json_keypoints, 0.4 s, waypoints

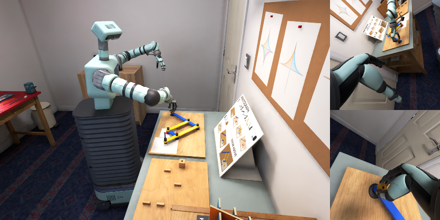R 474 -25 53, 0 0 -100, 71 70 0, 16, tips 13 24 104, 18 51 105, 4 54 105. L 420 370 273, 0 0 -100, -50 87 0, 81, tips 13 10 103, 18 -89 104, 3 -90 105. Base. Camera 344 -1304 734, 5 88 -46, 100 -8 -5
{"right": {"points": [474.7, -24.7, 172.7, 461.4, -37.5, 52.8, 486.9, -12.2, 52.6], "thumb": [13.4, 23.9, 103.9], "index": [17.9, 51.0, 105.1], "middle": [3.7, 53.9, 104.6]}, "left": {"points": [419.7, 369.4, 392.7, 394.7, 413.2, 272.8, 445.1, 326.2, 272.6], "thumb": [12.8, 10.3, 103.3], "index": [17.8, -89.0, 104.3], "middle": [3.4, -89.5, 105.2]}, "base": [0.0, 0.0, 0.000]}

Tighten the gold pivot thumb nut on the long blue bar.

{"right": {"points": [475.3, -25.2, 172.3, 466.2, -30.1, 52.2, 484.7, -20.5, 52.3], "thumb": [13.1, 38.4, 99.2], "index": [17.1, 41.7, 101.3], "middle": [4.2, 49.6, 103.1]}, "left": {"points": [420.2, 369.1, 392.6, 395.1, 412.9, 272.7, 445.5, 325.9, 272.5]}}
